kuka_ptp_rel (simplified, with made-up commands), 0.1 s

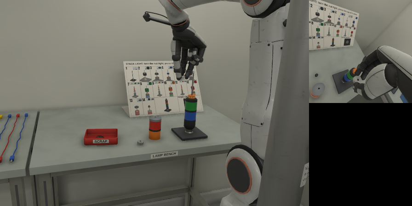R joints 13 -1 95 -55 79 42, 565 -213 277, 0 1 -100, 35 -94 -1, 18, tips 22 48 176, 34 87 178, 8 86 177, -15 61 80, -31 60 72. Torso joints 389. Camera -215 487 461, 77 -57 -28, -58 -81 4

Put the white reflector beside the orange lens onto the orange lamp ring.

PTP_REL {A1 1.93, A2 1.58, A3 -3.12, A4 0.66, A5 0.31, A6 -2.72}
GRIP(3.2)
